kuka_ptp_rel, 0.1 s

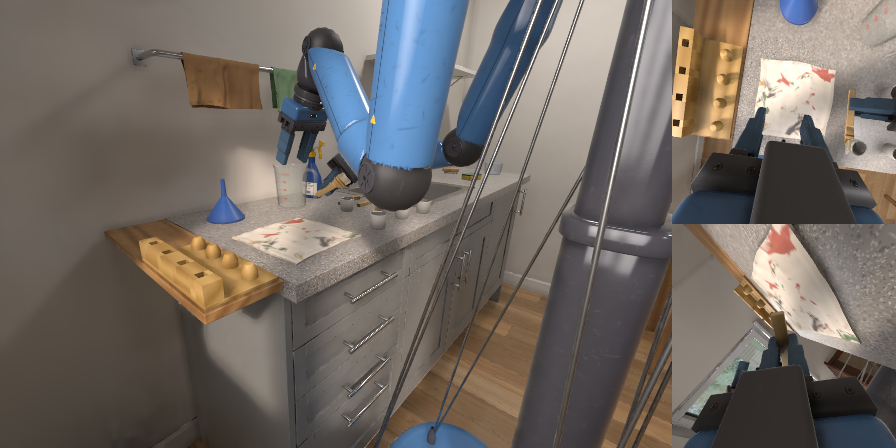R joints 5 13 81 61 -100 30, 499 -57 1023, -7 87 -49, -48 -46 -75, 15. L joints -22 1 133 -11 -111 17, 449 106 1126, 42 1 -91, 2 -100 -1, 51. Torso joints 829. Base. Camera -110 573 1199, 64 -70 -31, -74 -68 1

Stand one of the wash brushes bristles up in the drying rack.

R: PTP_REL {A1 -0.05, A2 0.30, A3 -1.60, A4 1.92, A5 0.32, A6 2.26}
R: GRIP(0.0)
L: PTP_REL {A1 -0.11, A2 0.03, A3 -0.11, A4 -0.04, A5 0.06, A6 0.10}
